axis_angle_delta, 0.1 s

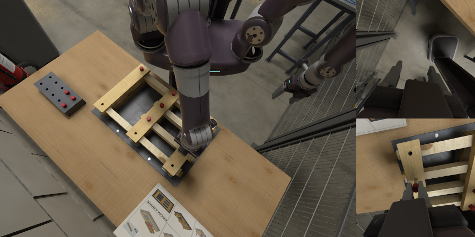R 443 -16 151, -1 0 -100, -59 -81 0, 16. L 189 404 156, 0 0 -100, -20 -98 0, 69. Base. Camera 562 -85 768, -36 4 -93, -6 100 7

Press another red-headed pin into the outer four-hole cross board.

right position: 0.0 0.0 -1.7; rotation: 0.35 -0.93 0.10 0.1; gripper: 0.0
left position: 0.0 0.0 0.0; rotation: 0.60 0.80 0.10 0.1
base: 0.0 0.0 0.0
